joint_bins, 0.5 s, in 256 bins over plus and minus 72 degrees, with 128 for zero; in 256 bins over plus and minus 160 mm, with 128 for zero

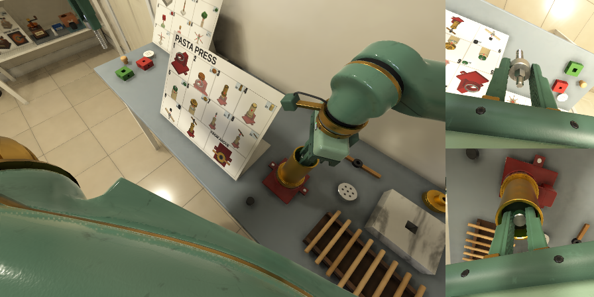R joints 101 27 -96 117 -120 101 -39, 384 -68 189, 0 0 -100, 99 14 0, 17. L joints 138 76 -112 89 151 -137 54, 422 507 348, 0 0 -100, 18 98 0, 27. Torso joints 329. Base. Camera 131 28 549, 46 21 -86, 42 -91 0

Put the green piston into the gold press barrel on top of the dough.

128 128 128 128 128 128 128 73 128 128 128 128 128 128 128 0 128 128 128 128
